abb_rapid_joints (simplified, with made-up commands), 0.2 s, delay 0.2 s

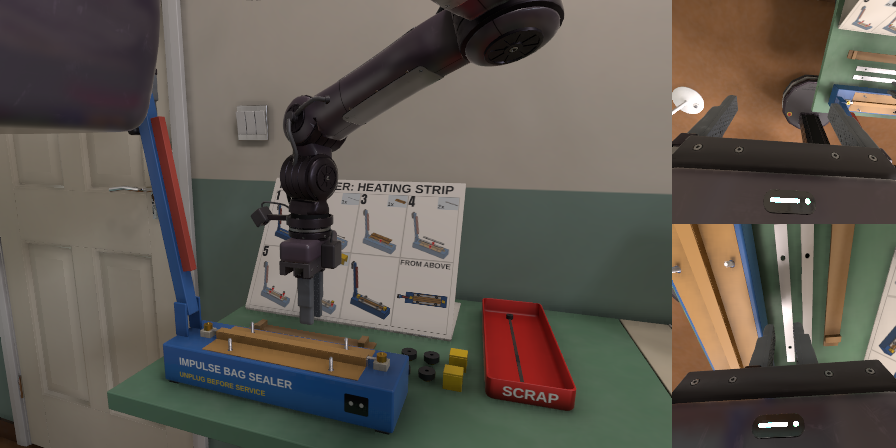R joints 79 28 -107 95 -69 -11 67, 438 -102 87, 0 0 -100, 100 -2 0, 21. L joints 140 44 -132 97 -82 33 132, 495 289 401, 0 0 -100, 0 -100 0, 110. Torso joints 831. Base. Camera -130 -349 341, 92 33 -18, 34 -94 0
T_ROB_R: MoveAbsJ [79.4,28.4,-106.9,94.8,-68.8,-11.2,66.6], v10, fine, tool0;
T_ROB_R: g_MoveTo 21.3;
T_ROB_L: MoveAbsJ [139.5,43.6,-132.1,96.8,-82.4,32.7,132.4], v10, fine, tool0;
T_ROB_L: g_MoveTo 110.0;
Set_torso [831.1];
Set_base [0.0,0.0,0.0];

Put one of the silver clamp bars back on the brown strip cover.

T_ROB_R: MoveAbsJ [75.9,25.7,-110.0,88.1,-63.3,-12.1,62.8], v150, fine, tool0;
T_ROB_L: MoveAbsJ [139.5,43.7,-132.1,97.0,-82.3,32.6,132.5], v10, fine, tool0;
Set_torso [832.0];
Set_base [0.2,-0.1,0.0];
